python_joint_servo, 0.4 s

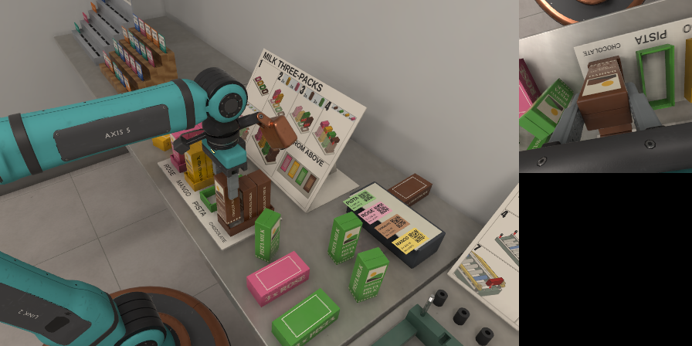R joints 0 -30 123 0 88 -1, 350 0 141, 0 0 -100, -2 100 0, 48. Base. Camera 80 -555 694, 42 64 -64, 84 -54 0
arm.servo_j([-0.002, -0.530, 2.139, -0.004, 1.530, -0.016])
arm.gripper.move(0.048)
base.move(0.000, 0.000, 0.000)

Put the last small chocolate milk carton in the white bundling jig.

arm.servo_j([-0.001, -0.519, 2.142, -0.004, 1.516, -0.018])
arm.gripper.move(0.044)
